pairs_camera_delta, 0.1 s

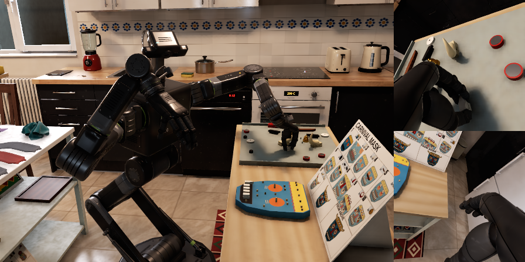R -57 23 992, 3 94 34, 83 17 -54, 96, tips 15 -12 123, 21 106 124, 4 106 125, -13 107 122, -28 104 102. L 413 69 1574, 3 94 35, -87 19 -45, 15, tips 15 -25 125, 25 -55 126, 6 -56 126, -10 -40 66, -21 -39 60. Base. Camera 651, -3 -94 -34

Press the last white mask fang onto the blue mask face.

R: position x=+0 y=+0 z=+0 | L: position x=-1 y=-24 z=-9 grip=-15 thumb thumb_x=+1 thumb_y=-11 thumb_z=-2 index index_x=-2 index_y=+3 index_z=-1 middle middle_x=+0 middle_y=+3 middle_z=-2 ring ring_x=+0 ring_y=+0 ring_z=-2 little little_x=+0 little_y=-1 little_z=-1 | base forward=+0 left=+0 turn_left=+0.0
